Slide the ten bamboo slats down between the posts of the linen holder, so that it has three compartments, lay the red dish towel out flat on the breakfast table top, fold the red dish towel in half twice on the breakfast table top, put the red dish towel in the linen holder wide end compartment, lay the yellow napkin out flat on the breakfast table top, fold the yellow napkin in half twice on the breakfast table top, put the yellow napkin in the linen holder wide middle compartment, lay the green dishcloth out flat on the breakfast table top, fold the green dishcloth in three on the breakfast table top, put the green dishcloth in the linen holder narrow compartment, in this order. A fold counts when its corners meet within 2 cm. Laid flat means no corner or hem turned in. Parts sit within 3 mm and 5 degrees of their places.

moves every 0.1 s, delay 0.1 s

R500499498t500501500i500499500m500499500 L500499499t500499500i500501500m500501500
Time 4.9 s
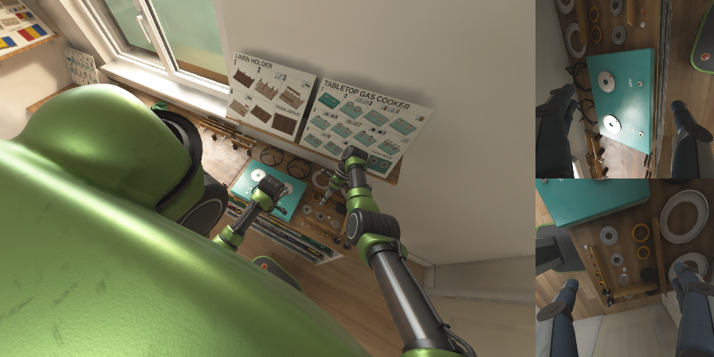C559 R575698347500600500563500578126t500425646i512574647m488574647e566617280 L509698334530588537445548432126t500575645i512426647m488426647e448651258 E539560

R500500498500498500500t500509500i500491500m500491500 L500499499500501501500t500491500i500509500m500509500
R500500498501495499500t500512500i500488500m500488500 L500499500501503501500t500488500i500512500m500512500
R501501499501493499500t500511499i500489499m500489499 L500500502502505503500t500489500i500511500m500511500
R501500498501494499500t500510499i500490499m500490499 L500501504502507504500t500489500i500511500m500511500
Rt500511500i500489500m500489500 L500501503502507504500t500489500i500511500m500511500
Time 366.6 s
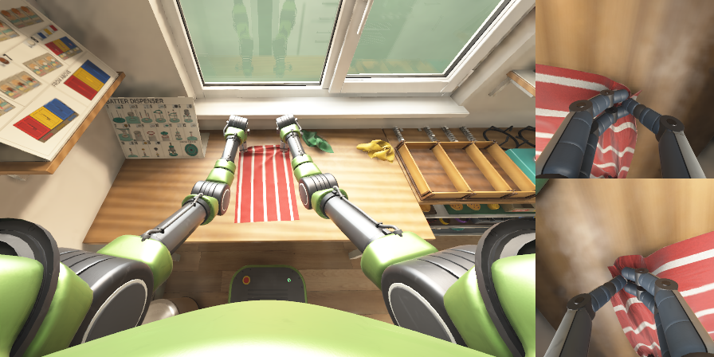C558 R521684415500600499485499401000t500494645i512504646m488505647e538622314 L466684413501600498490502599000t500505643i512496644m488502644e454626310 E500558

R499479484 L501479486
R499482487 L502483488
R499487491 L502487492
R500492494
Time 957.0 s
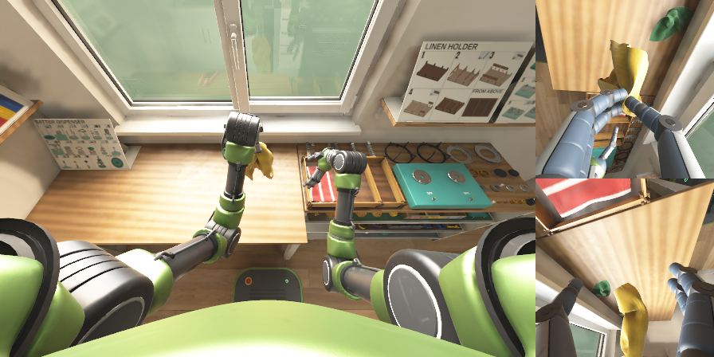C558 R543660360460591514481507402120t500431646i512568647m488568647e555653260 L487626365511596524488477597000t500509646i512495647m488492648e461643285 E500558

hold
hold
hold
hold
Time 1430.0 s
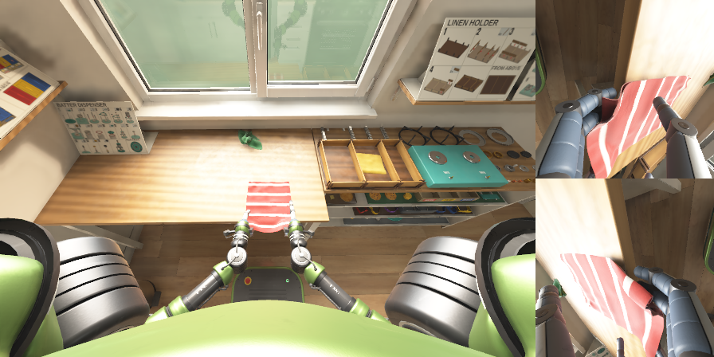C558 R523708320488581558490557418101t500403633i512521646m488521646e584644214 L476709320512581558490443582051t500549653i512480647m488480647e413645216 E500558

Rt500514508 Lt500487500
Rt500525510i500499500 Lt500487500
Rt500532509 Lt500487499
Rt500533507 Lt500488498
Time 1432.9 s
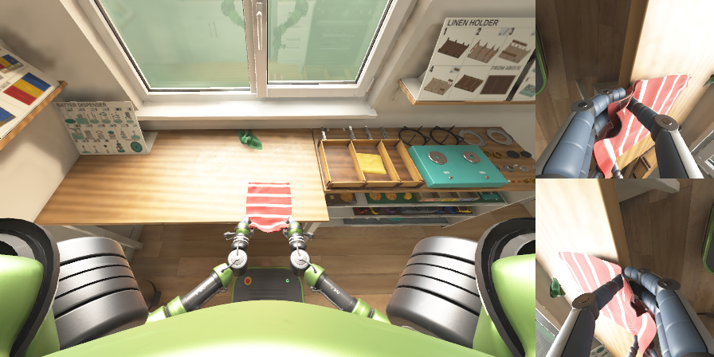C558 R522708318488581558490557418000t500494648i512508648m488508649e586643216 L477709317512581558490443582000t500506648i512492649m488491648e411644217 E500558

Rt500520489i500486493m500485492 Lt500467478i500525485m500529485
Rt500529481i500478488m500477487 Lt500467477i500526484m500528484
Rt500533477i500474485m500473484 Li500525485
Rm500473485
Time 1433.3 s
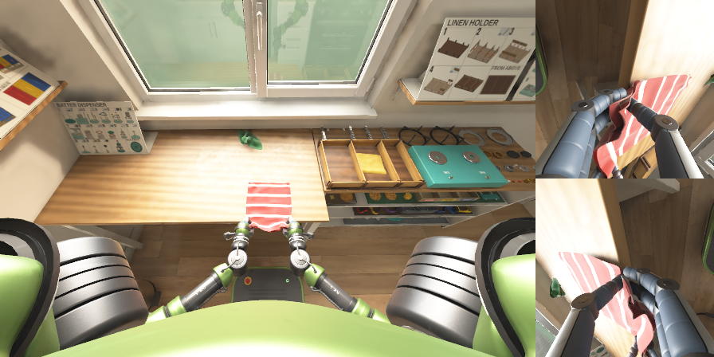C558 R523708318488581558490557418000t500495647i512507647m488507648e586643216 L477709318512581558490443582000t500505647i512494648m488493648e411644217 E500558

Ri500475486
hold
R500499500499500500500 L500499500499500500500
R500496500498500500500 L499496501498500500500
R501492502496500500500 L499492503496501500500
R502487504493499500500 L499487506493501500500
R502483507491499500500 L498483508491501500500
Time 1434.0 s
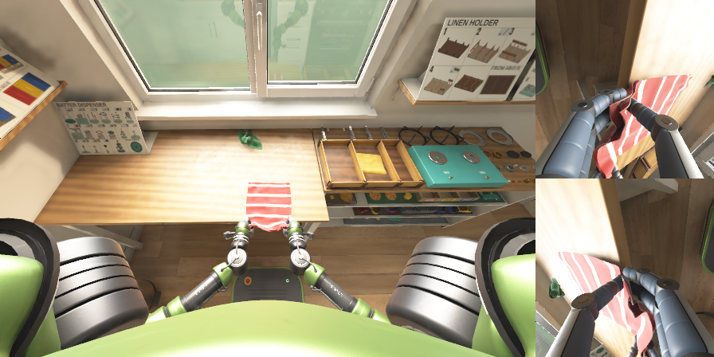C558 R522707318488582556490555417000t500496646i512506647m488507648e586643215 L477708318512582556490445583000t500505646i512494647m488493648e412644216 E500558

R502481510489498500500 L498481511489502499500
R502481513489498501500 L497481513488502499500
R502482517487498501500 L498482517487502499500
R501482520486498501500 L498483519486502500500
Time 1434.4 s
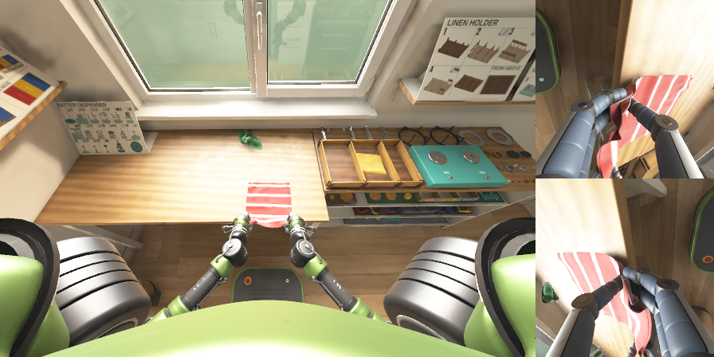C558 R523703320488588547491546412000t500496646i512506647m488507648e580644212 L476703321513588546491454589000t500505646i512494647m488494648e417645213 E500558

R501483523485498500500 L499483523485502500500
R500484526484498500500 L498485525484502500500
R500487528483498500500 L499487528483502500500
R501490529482498501500 L499490530483502500500
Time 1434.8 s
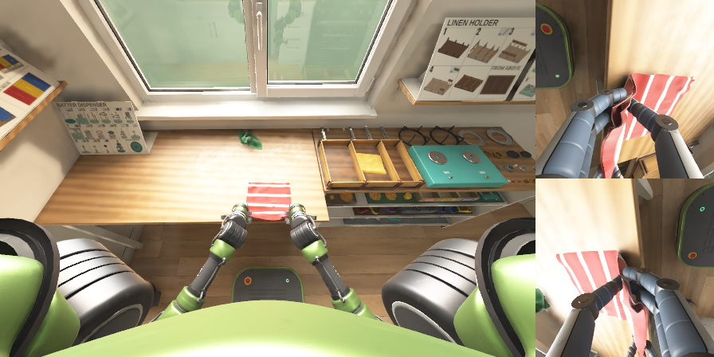C558 R524697327486594532492531405000t500496646i512506647m488507648e570648216 L475698327514594532492469595000t500505646i512494647m488494648e428649217 E500558

R501493529482498501500 L500493532482502499500
R500496530483498501500 L501495532482502499500
R500497531483498501500 L501496532482502499500
R500498532483498501500 L500496531483502500500
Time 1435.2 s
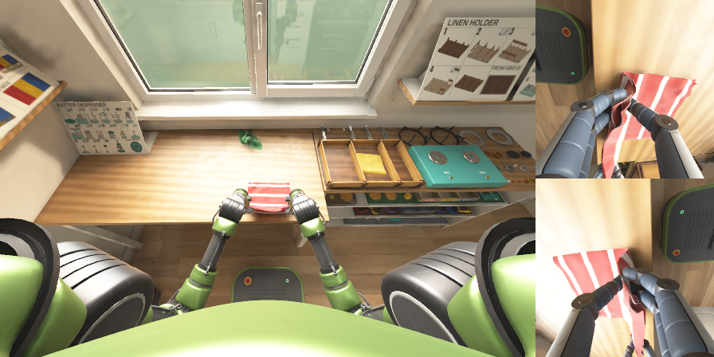C558 R524695335485598513493513401000t500496646i512506647m488507648e559653230 L475696336515598513494488599000t500505646i512494647m488494648e438653231 E500558

R501498532483498501500 L500497531484502500500
R502498530484498500500 L499498530484502500500
R502500528485498500500 L499500528485502500500
R502502527486499500500 L500502526486501500500
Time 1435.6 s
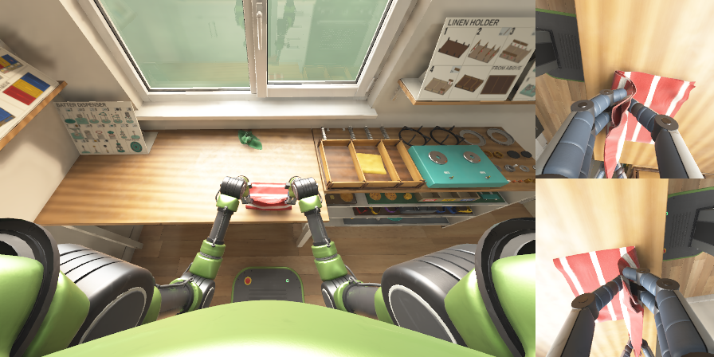C558 R524695345484599495496494400000t500496646i512506647m488507648e553654248 L475695345516599495496506600000t500505646i512494647m488494648e444654249 E500558

R501505526487499500500 L500505524487501500500
R500506524488500499500 L501507523488500500500
R499506519490499499500 L500507519490500500500
R499505514492500499500 L500506514492500501500
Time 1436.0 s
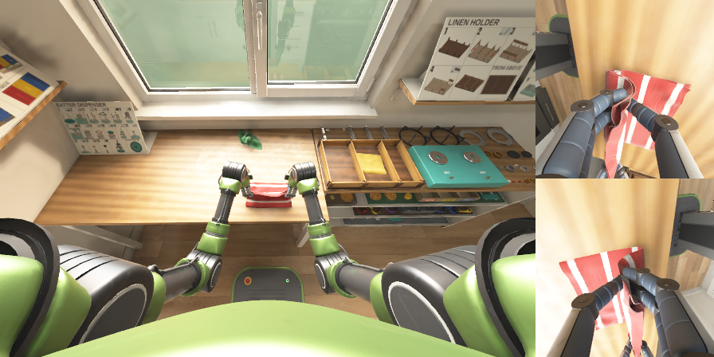C558 R524697353484597480497479402000t500496646i512506647m488507648e550653263 L475697353516597480497521598000t500505646i512494647m488494647e448652264 E500558

R499503507495500500500 L500503508m500527485
hold
hold
hold
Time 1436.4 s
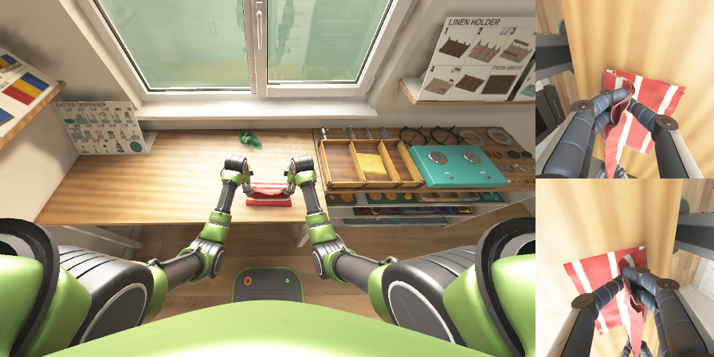C558 R524698356485595473497472404000t500496646i512506647m488507648e549651270 L475698357515595473497528596000t500505646i512494647m488494647e449651271 E500558

hold
R500500500 L500500500
R500501502498500500500 L500502502498500500500
R501503505496500500500 L500503505496501500500
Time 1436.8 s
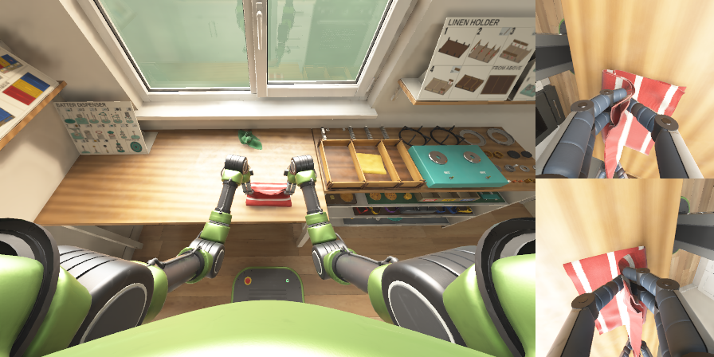C558 R524698356485595473497472404000t500496646i512506647m488507648e549651270 L475698357515595473497528596000t500505646i512494647m488494647e449650271 E500558

R501505509493500500500 L500505509492501500500
R501507512490499500500 L500506513490501500500
R501507515488499500500 L500507516488500500500
R501508514488499500500 L499507517488500500500
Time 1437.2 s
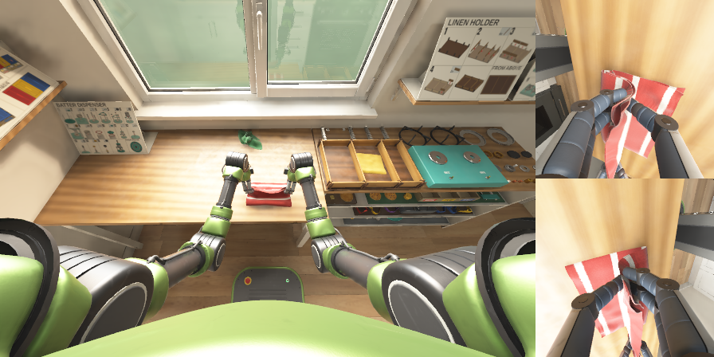C558 R524700359485593467497466406000t500496646i512506647m488506648e548649276 L475700359515593466498534594000t500505646i512494647m488494647e450649277 E500558

R501508514488500499500 L499508515488500500500
R501508513489501499500 L499508513489499500500
R501508511489501500500 L499508512490499501500
R501507510490502500500 L499507511490498501500
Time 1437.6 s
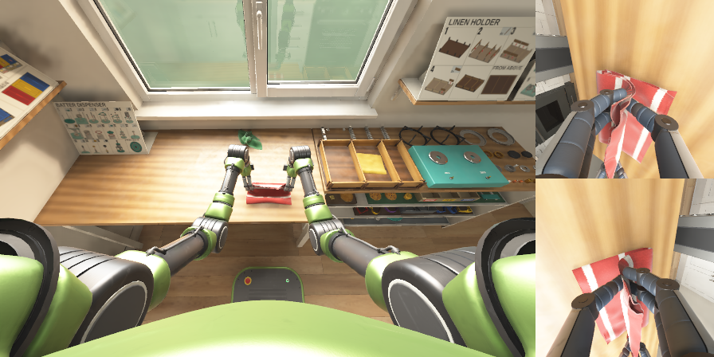C558 R524702363485588454497453412000t500496646i512506647m488506648e546644287 L475703364515588454498547588000t500505646i512494647m488494647e451643288 E500558

R500506507492501500500 L499506508492499501500
R500504506494501500500 L499505505493499500500
hold
hold
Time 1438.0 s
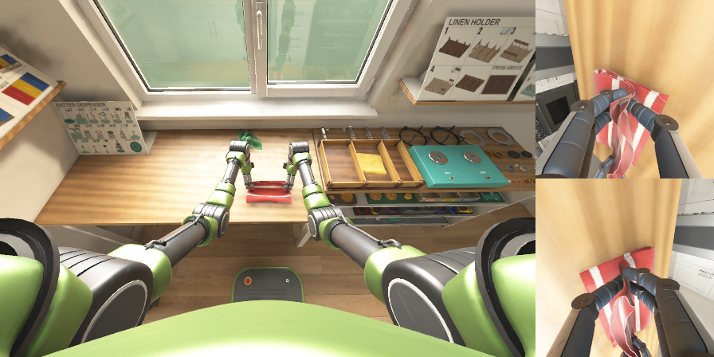C558 R524705365484583446496445417000t500496646i512506647m488506648e546639296 L475705367515583446496555583000t500505646i512494647m488494647e453637297 E500558

R500500499
hold
hold
hold
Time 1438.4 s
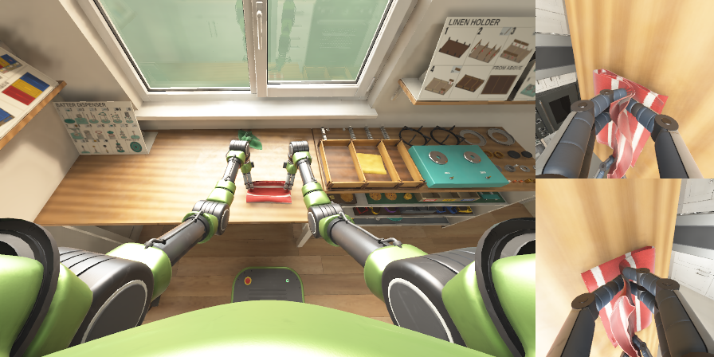C558 R524705366484582445496444418000t500496646i512506647m488506648e546638297 L475705367515582444496557582000t500505646i512494647m488494647e453636299 E500558

R501499502506500499500t500527482i500479489m500478488 L500500502507500501500t500473482i500520489m500523488
R501498504513500498500t500507493i500496496m500495495 L500499505514500502500t500493493i500504495m500505495
R501498506520500497500t500484499i500516500m500515499 L500499507520500502500t500517499i500485499m500485499
R500497507523500497500t500481499i500517500m500522499 L499498507523501502500t500519499i500477500m500478499
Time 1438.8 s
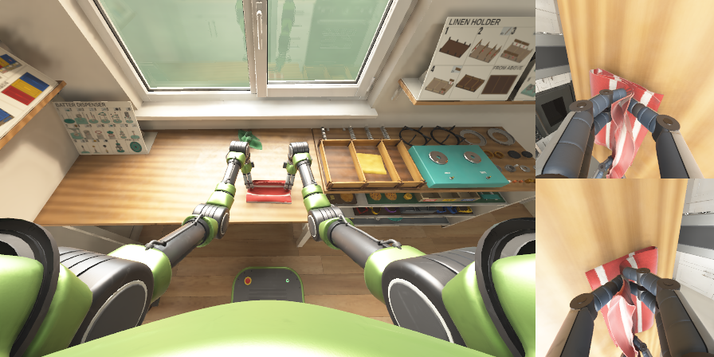C558 R524705367485586451495450414000t500494645i512507646m488507646e546640294 L475705368514586451496550586000t500506645i512493646m488493647e453638296 E500558

R500498507524499498500t500474501i500524501m500523501 L499498507524501502500t500526501i500476501m500477500
R499498507524499498500t500484500i500514500m500513500 L500499507524501502500t500515500i500487500m500487500
R499499506523499498500t500493500i500507500m500505500 L501499506522500502500t500507500i500496500
R499499506521500498500 L501499504520500501500m500499500
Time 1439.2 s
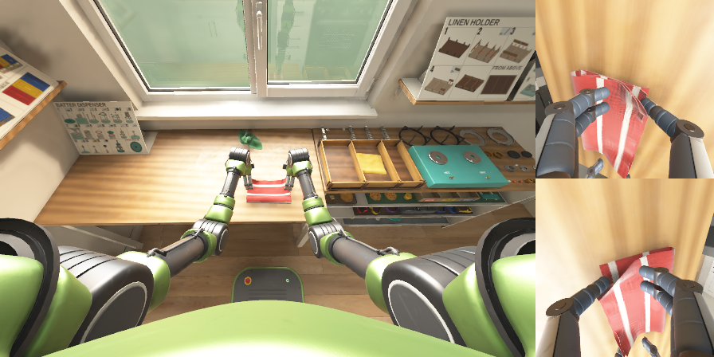C558 R525705371488596474495474404042t500470645i512529646m488529646e546646284 L475705372512596474496526596042t500530645i512471646m488471646e452645286 E500558

R500498504516500499500 L501498502516500501500
R501498502511500500500 L500498501512501500500
R501498501507499500500
hold
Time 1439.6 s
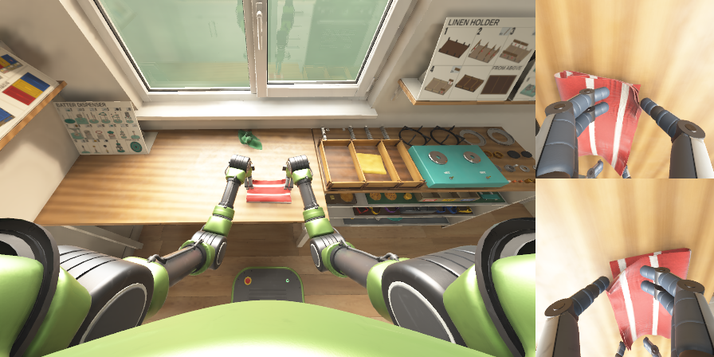C558 R525705373489599491495491401042t500470645i512529646m488529646e547649276 L475705373511599491496509599043t500531645i512471646m488471646e451649277 E500558

hold
hold
hold
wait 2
L500499498
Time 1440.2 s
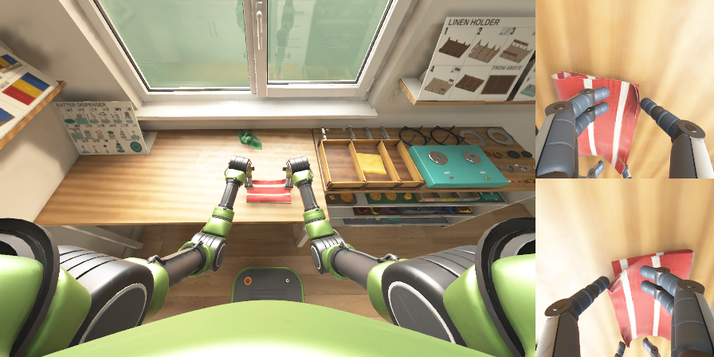C558 R525705373489599493496493400042t500470645i512529646m488529646e548650274 L475705373511599493496508600043t500531645i512471646m488471646e450649275 E500558

R500499498
hold
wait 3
L499499501500500501500
L499499503
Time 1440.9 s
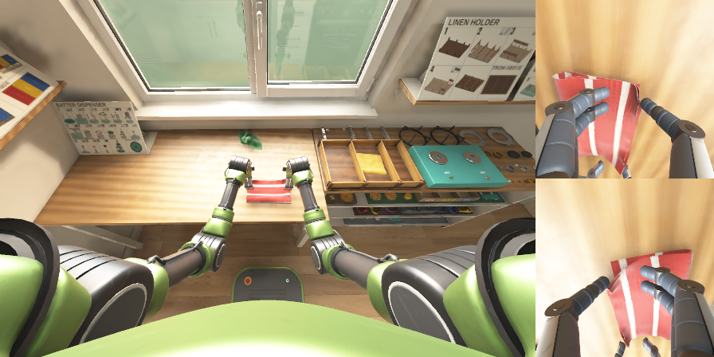C558 R525705372489599493496493400042t500470645i512529646m488529646e548650274 L475705373511599493496508600043t500531645i512471646m488471646e450649275 E500558

L498499506
L497499507500500502500
L497501507
L498503506501500502500
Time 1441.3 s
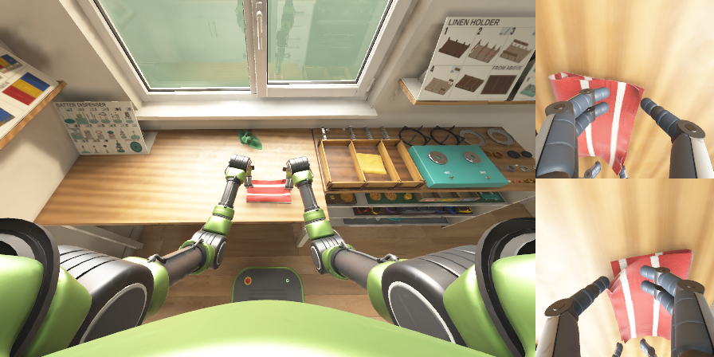C558 R525705372489599493496493400042t500470645i512529646m488529646e548650274 L474705375510599492496508600043t500531645i512471646m488471646e451648277 E500558

L499505505501500502500
L500507504
L500507502
L499505500
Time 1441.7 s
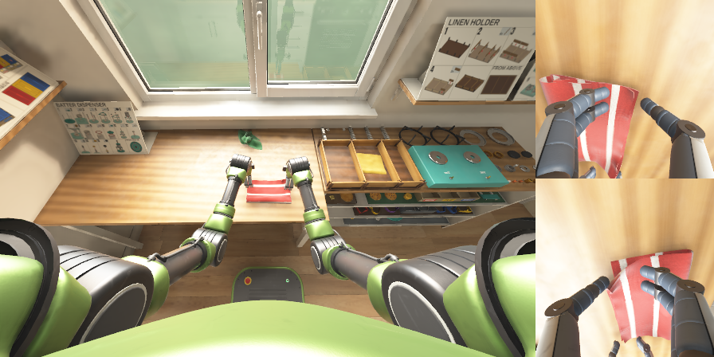C558 R525704372489599493496493400042t500470645i512529646m488529646e548650274 L474707377508599493496507600043t500531645i512471646m488471646e451648279 E500558

L499503499
hold
hold
L500500499
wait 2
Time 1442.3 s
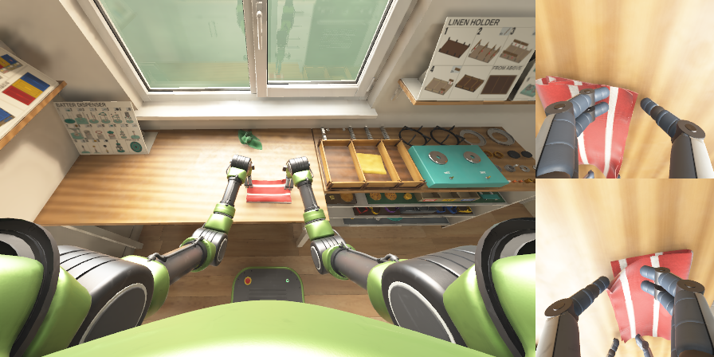C558 R525705372489599493496493400042t500470645i512529646m488529646e548650274 L474708377507599493496507600043t500531645i512471646m488471646e451648279 E500558

R500496502 L500496499
R500493505 L500493498
R501490507501500499500 L500489498501500500500
R501488508502501499500 L501486498502500500500
R500488506502501498500 L502485499
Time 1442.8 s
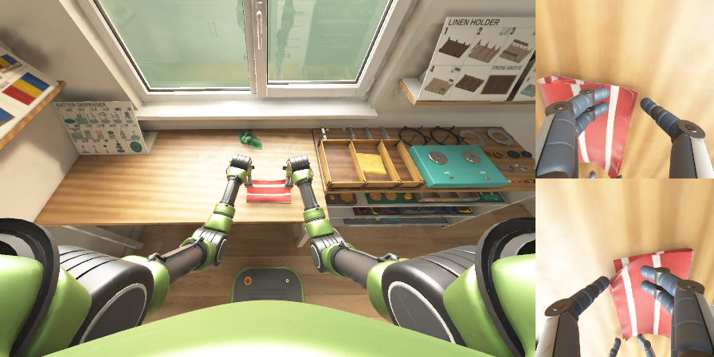C558 R525703374489599494496493400042t500470645i512529646m488529646e547649275 L474707377507599493496507600043t500531645i512471646m488471646e451648279 E500558

R498489503503500499500 L503485498503500500500
R495492497504500499500 L505486494504500500500
R493494490506499499500 L507487487506500500500
R490495479507499498500 L510488476507501501500
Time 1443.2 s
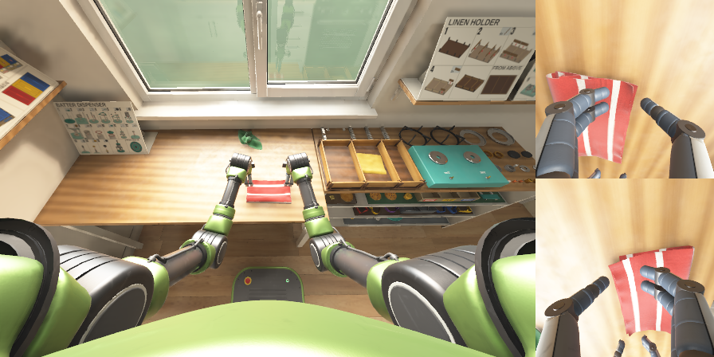C558 R524700375491599496495496400042t500470645i512529646m488529646e547649275 L474702377507600496496504600043t500531645i512471646m488471646e451648277 E500558

R488496469508498498500 L512490467508502501500
R487497465508498498500 L513492464508502500500
R488499465508498499500 L512494465508502500500
R490500470507499499500 L511497471506501500500
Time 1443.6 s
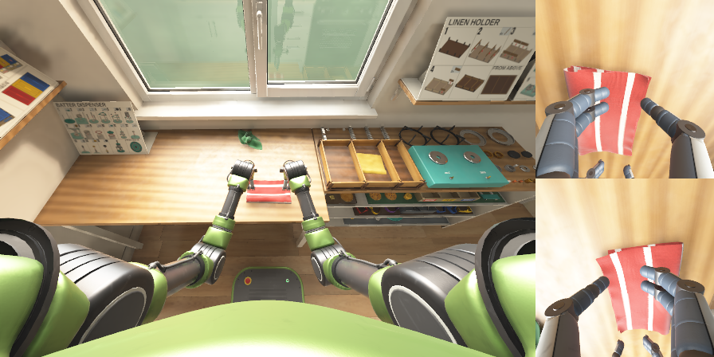C558 R521699368493600504497504400042t500470645i512529646m488529646e548652265 L478699369507600504497496600043t500531645i512471646m488471646e450652266 E500558

R491502476505500500500 L509500476505500500500
R493504480504500500500 L508504481504500500500
R494506484503500500500 L506506484503500500500
R495506487503500500500 L504507488503500500500
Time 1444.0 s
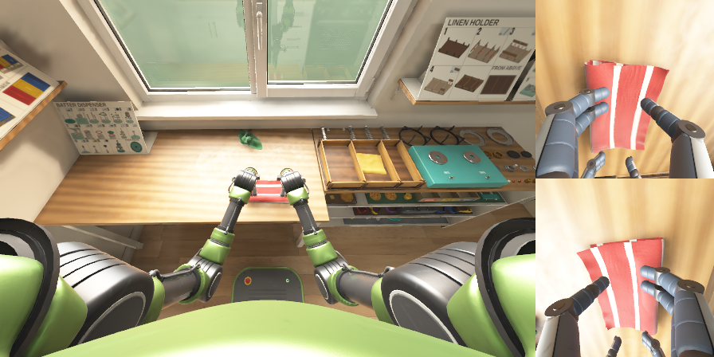C558 R518699360493599511497511401042t500470645i512529646m488529646e550654255 L481699361507599511498489599043t500531645i512471646m488471646e448654257 E500558

R497506491 L503507491
R498503495
R499502497501500500500 L500503497501500500500
hold
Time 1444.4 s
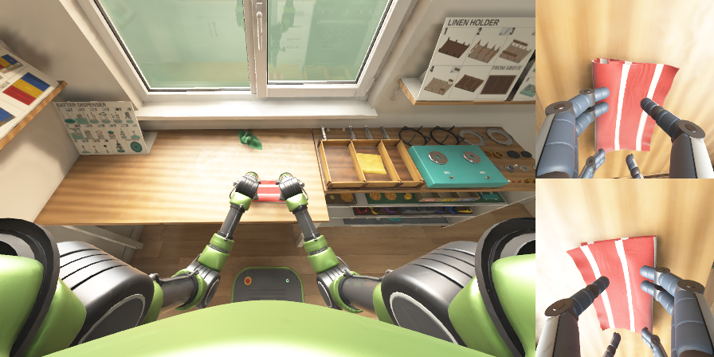C558 R517701357493599513497513401042t500470645i512529646m488529646e551654252 L482701358507599513498487599043t500531645i512471646m488471646e447654253 E500558

hold
R500499499 L500499499
hold
R500501500 L500500499
R500504500 L500503499
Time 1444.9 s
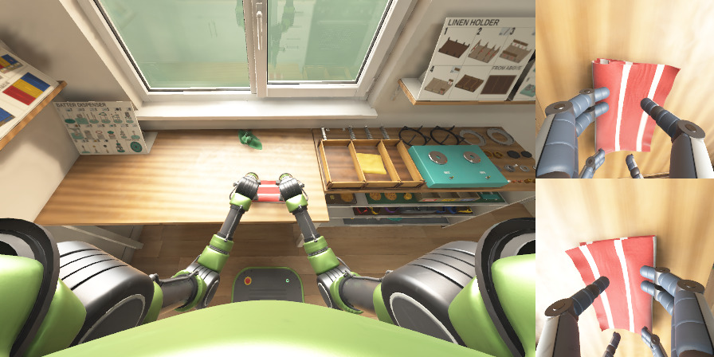C558 R517701357493599514497514401042t500470645i512529646m488529646e551654251 L482701358507599514498486599043t500531645i512471646m488471646e446654252 E500558

R501509501 L500507499
R502513501 L501512499
R502515500 L501513499
R502513499 L501512499
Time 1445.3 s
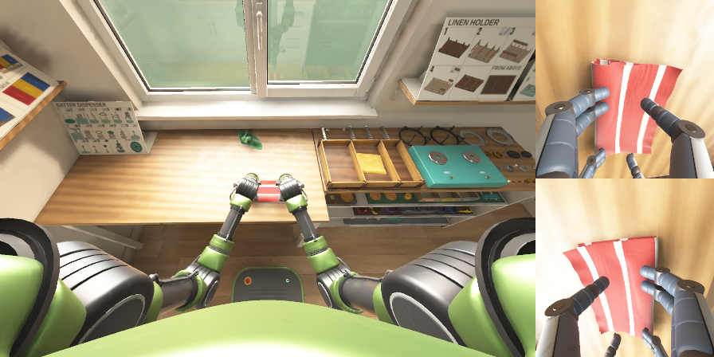C558 R517704357493599514497514401042t500470645i512529646m488529646e551654251 L482703358507599514498486599043t500531645i512471646m488471646e446654252 E500558

R501510498 L500508498
R501505498 L500505497
R501502497
R500500496 L500501496
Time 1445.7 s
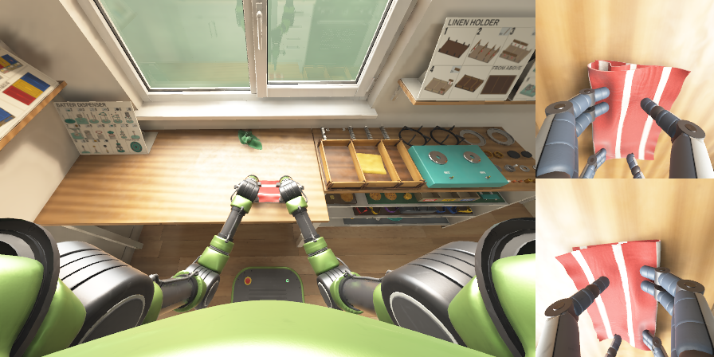C558 R517707357493599514497514401042t500470645i512529646m488529646e552654251 L482707357507599514498486599043t500531645i512471646m488471646e446654252 E500558

R500499495 L499500496
R499499494 L500500495
R499499492 L500500494
R499499491 L500500493
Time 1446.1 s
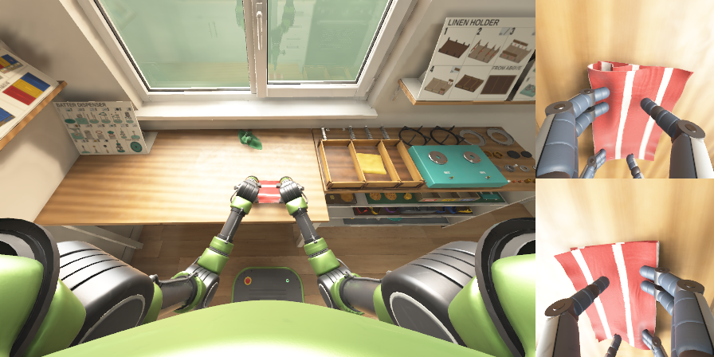C558 R518707356493599514497514401042t500470645i512529646m488529646e552654250 L482707357507599514498486599043t500531645i512471646m488471646e446654251 E500558

R499499491i500500501 L500500493
R500499492
R500499494 L501500496
hold
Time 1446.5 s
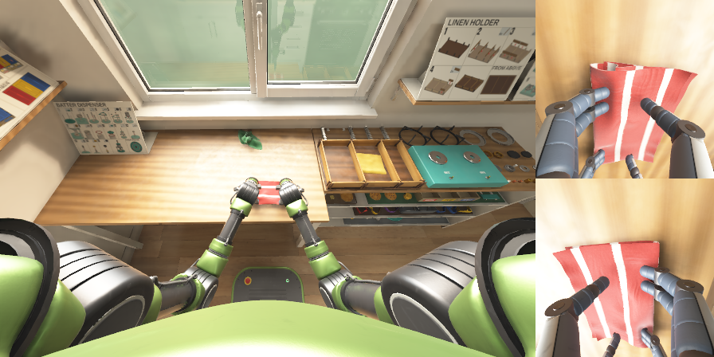C558 R517707354493599514497514401042t500470645i512529647m488529646e553654248 L482707355507599514498486599043t500531645i512471646m488471646e445654250 E500558

hold
hold
R500499501 L500499501
R500499503 L500499503
R499499506 L500499505
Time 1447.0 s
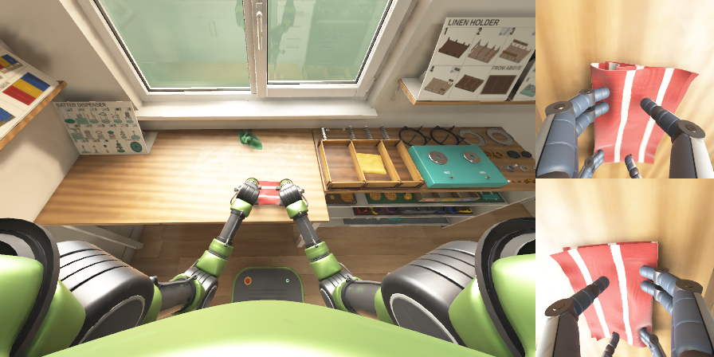C558 R517707353493599514497514401042t500470645i512529647m488529646e553654248 L482707354507599514498486599043t500531645i512471646m488471646e445654250 E500558

R499500508 L501499506
R500500508i500500499 L501500507
R500500506 L500500507
R500500505 L500499506
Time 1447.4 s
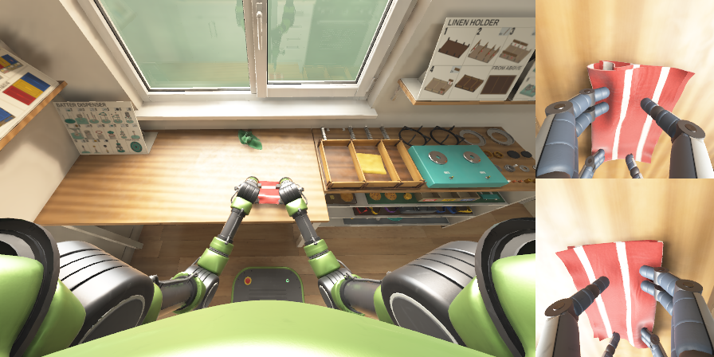C558 R517707355494599514497514401042t500470645i512529647m488529646e552654250 L483707356507599514498486599043t500531645i512471646m488471646e446654251 E500558

R500499504 L500498505
R501496502 L500496503
R501492501 L499493502
R501488500 L499488501
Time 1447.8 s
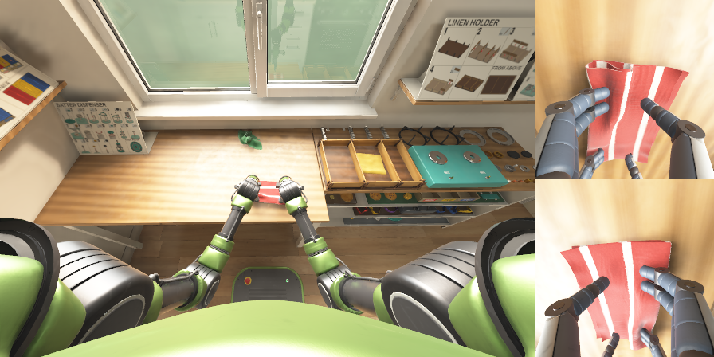C558 R517707357493599514497514401042t500470645i512528646m488529646e552654251 L483707358507599514498486599043t500531645i512471646m488471646e447654253 E500558

R501486501 L499485502
R502487506497500500500 L498486506497500500500
R503490513494500500500 L496489511494500500500
R506493523491500500500 L492492520491500500500
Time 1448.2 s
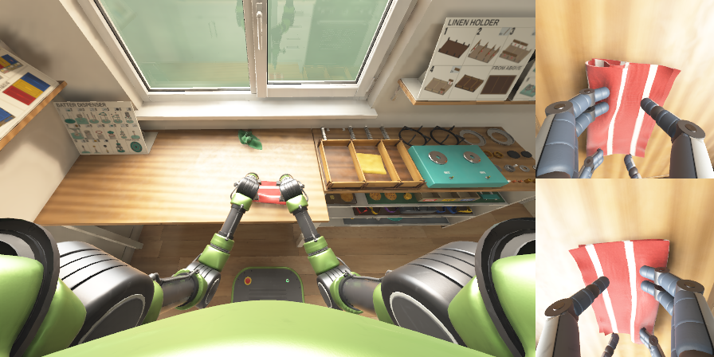C558 R518703358493599514497513401042t500470645i512529646m488529646e551654252 L482703359507599513498487599043t500531645i512471646m488471646e447654254 E500558

R509494531490500500500 L489493528490500500500
R511495537490500500500 L487494533490500500500
R512496539490500501500 L486495534490500500500
R510497535490500501500 L487496530490500500500
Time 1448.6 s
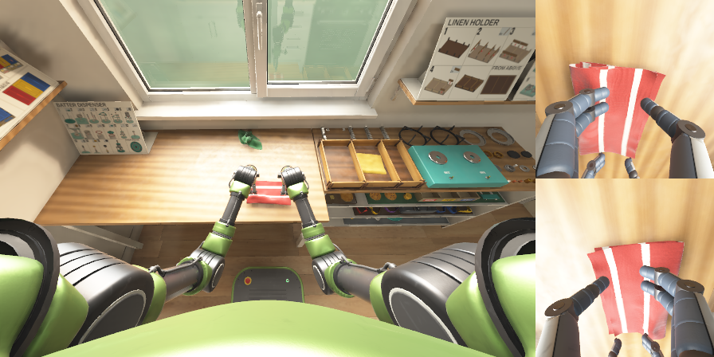C558 R520702366493600503497503400042t500470645i512529646m488529646e548652264 L479701366507600503498497600043t500531645i512471646m488471646e450652265 E500558

R508498529491500500500 L489497525491500500500
R506500522492500500500 L491501519491500500500
R505504516492500500500 L492505515493500500500
R505508512493500500500 L494509512493500500500
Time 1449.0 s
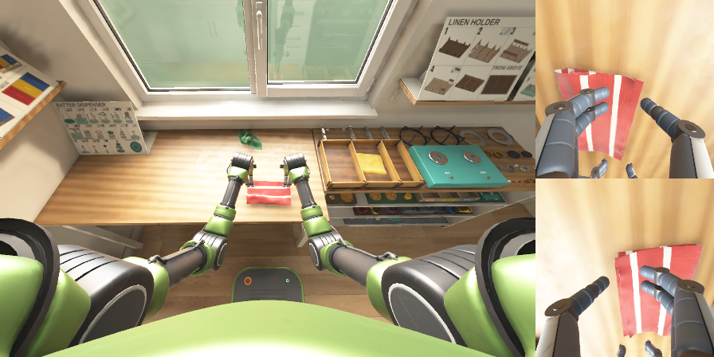C558 R523702376493599493497493400042t500470645i512529646m488529646e546648277 L476701375507599493498508600043t500531645i512471646m488471646e451648277 E500558

R504511508493500500500 L495512510494500500500
R503511505495500500500 L496512507494500499500
R502510503496500500500 L498511504
L499507501497500500500
